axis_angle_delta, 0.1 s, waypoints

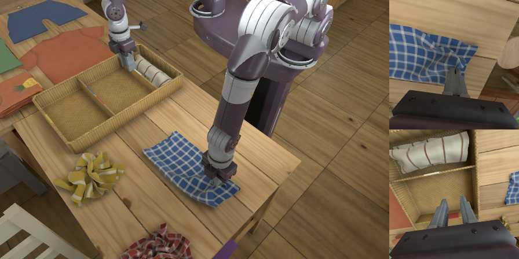R 369 -303 182, 0 0 -100, 0 100 0, 30. L 436 235 77, 3 1 -100, 0 100 1, 2. Base. Camera 743 462 831, -42 -44 -79, -72 69 -1

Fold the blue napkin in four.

right position: 0.0 0.1 0.0; rotation: 0.80 -0.08 -0.60 0.4
left position: -1.4 1.4 -2.3; rotation: -0.37 0.93 -0.01 1.9; gripper: 0.2
base: 0.0 0.0 0.0
